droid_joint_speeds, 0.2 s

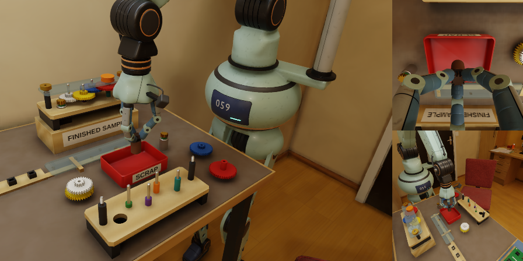R joints 2 34 107 0 33 37, 473 -19 98, 0 0 -100, 78 -63 0, 11, tips 0 -13 146, 12 7 146, -12 6 146. Torso joints 304. Base. Camera 902 434 452, -73 -49 -48, -60 80 10

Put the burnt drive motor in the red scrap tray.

[0.00, 0.00, 0.00, 0.00, 0.00, 0.00, 1.00, 0.000, 0.000, 0.000, 0.006, -0.002, 0.001, 0.001, 0.009, -0.001, 0.000, 0.000, 0.000, 0.00]
